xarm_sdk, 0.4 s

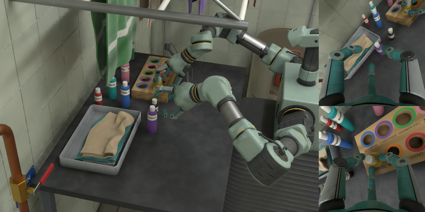R 570 -5 73, 62 9 -78, -64 -51 -57, 35, tips 0 -27 147, 24 13 146, -20 11 146. L 492 265 171, 74 -36 -57, -43 -90 0, 54, tips 0 35 147, 30 -17 146, -30 -18 147. Base. Camera 225 1485 1027, 19 -80 -57, -97 -25 3
right.set_servo_cartesian([570.0, -5.0, 72.8, -143.9, -15.3, -62.2])
right.set_gripper_position(211)
right.move_thumb(0.0, -26.5, 146.6)
right.move_index(23.6, 13.2, 146.4)
right.move_middle(-20.3, 11.4, 145.7)
left.set_servo_cartesian([492.3, 264.8, 170.5, -180.0, -55.2, -25.8])
left.set_gripper_position(323)
left.move_thumb(0.0, 35.0, 147.1)
left.move_index(30.5, -17.4, 146.3)
left.move_middle(-30.1, -17.8, 147.0)
base.move(0.0, 0.0, 0.0)

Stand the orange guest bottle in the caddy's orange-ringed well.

right.set_servo_cartesian([561.0, -6.7, 85.8, -144.0, -15.3, -62.2])
right.set_gripper_position(293)
right.move_thumb(0.0, -31.5, 146.6)
right.move_index(27.6, 16.2, 146.4)
right.move_middle(-27.3, 15.4, 146.7)
left.set_servo_cartesian([492.4, 264.7, 170.5, -179.9, -55.2, -25.8])
left.set_gripper_position(324)
left.move_thumb(0.0, 34.3, 147.1)
left.move_index(30.6, -17.4, 146.3)
left.move_middle(-29.6, -17.8, 146.9)
base.move(-0.1, 0.1, 0.0)
